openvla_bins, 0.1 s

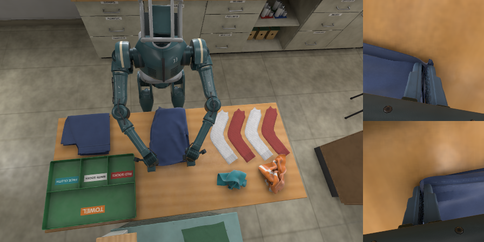R -190 278 1285, -9 33 94, -12 -94 32, 4. L 44 251 1319, -9 32 94, 11 94 -31, 8. Base. Camera 1323, 8 -38 -92

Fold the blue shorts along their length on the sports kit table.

128 128 128 128 128 128 1 128 128 128 128 128 128 12 128 128 128
